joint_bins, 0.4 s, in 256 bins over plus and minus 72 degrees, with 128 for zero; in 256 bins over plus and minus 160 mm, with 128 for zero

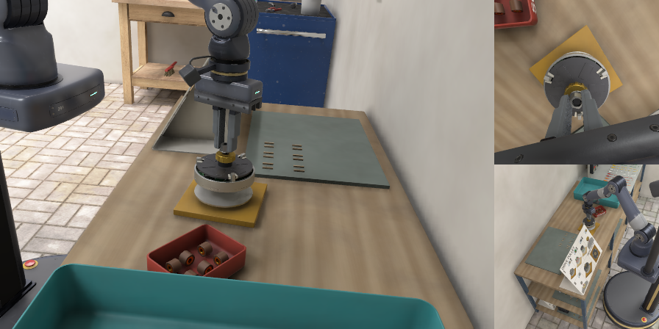R joints 10 51 75 0 53 93, 571 -92 126, 0 0 -100, -97 23 0, 16. Torso joints 587. Base. Camera 796 -796 445, -22 87 -44, 96 28 7

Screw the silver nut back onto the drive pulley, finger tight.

128 128 128 128 128 214 0 128 128 128 128
